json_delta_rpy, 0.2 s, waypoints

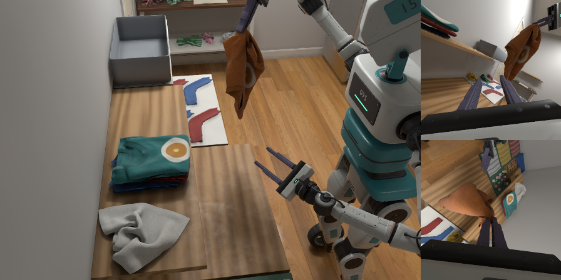R 547 -209 1409, 47 49 -73, 52 52 68, 6. L 511 96 1081, 52 -86 2, -71 -42 57, 51. Base. Camera 837 1024 2006, -11 -74 -66, -99 15 0

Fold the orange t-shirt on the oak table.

{"right": {"position": {"x": -0.1, "y": 9.0, "z": -5.2}, "rotation": {"roll": 0.0, "pitch": -0.1, "yaw": 5.3}, "grip": 0.06}, "left": {"position": {"x": -4.1, "y": -6.5, "z": -9.7}, "rotation": {"roll": 2.4, "pitch": -4.8, "yaw": -2.2}}, "base": {"forward": 0.6, "left": 0.1, "turn_left": 0.0}}
